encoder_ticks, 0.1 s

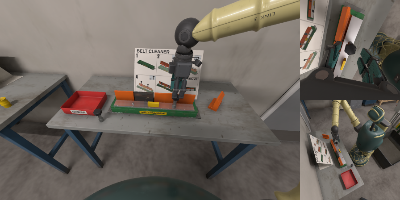R joints 159 39 38 126 133 68 151, 536 -175 974, 0 0 -100, -99 13 0, 57. Torso joints 430. Camera 134 -9 1285, 74 -7 -67, -10 -99 0
3856,2487,2477,3480,3563,2826,3771,57,430

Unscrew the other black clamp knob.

3855,2486,2477,3481,3561,2824,3770,57,430
